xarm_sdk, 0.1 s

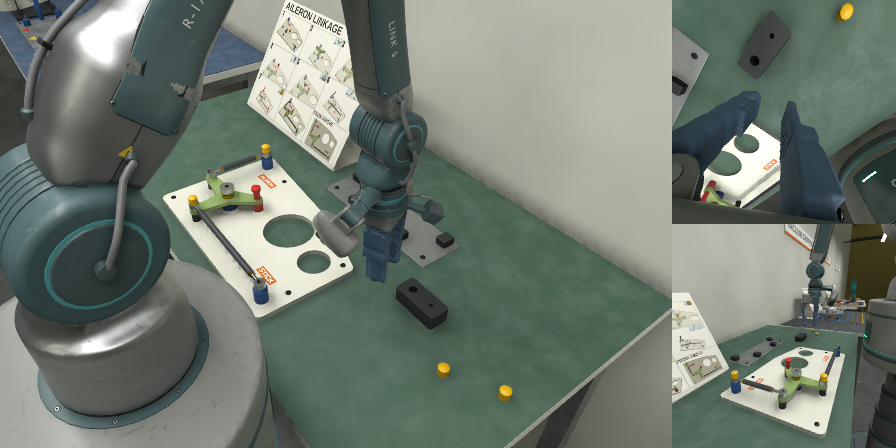R 412 17 100, 0 1 -100, -93 -37 0, 30. Base. Camera -3 -411 684, 47 61 -64, 79 -62 -1
arm.set_servo_cartesian([412.5, 17.0, 100.5, -179.9, 0.5, -68.1])
arm.set_gripper_position(288)
base.move(0.0, 0.0, 0.0)

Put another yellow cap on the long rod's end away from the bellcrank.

arm.set_servo_cartesian([428.2, -38.8, 96.3, -180.2, -0.2, -65.1])
base.move(0.0, -0.2, 0.0)
